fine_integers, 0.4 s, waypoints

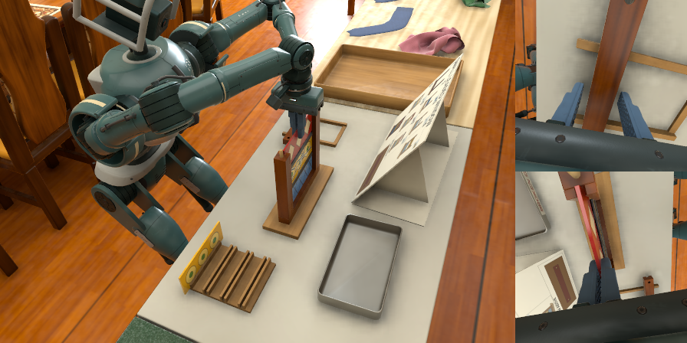R 469 -13 232, 0 -1 -100, -100 0 0, 3. L 350 289 25, 0 0 -100, 100 0 0, 47. Base. Camera 802 -799 887, -37 64 -67, 90 43 -9
46892,-1251,23205,22185,-22221,119,324,35013,28895,2484,22174,22219,-38,4742,0,0,0

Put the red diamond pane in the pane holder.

46525,-2967,33554,22219,-22217,153,0,37471,24226,16671,22171,22213,-21,4842,2,0,0
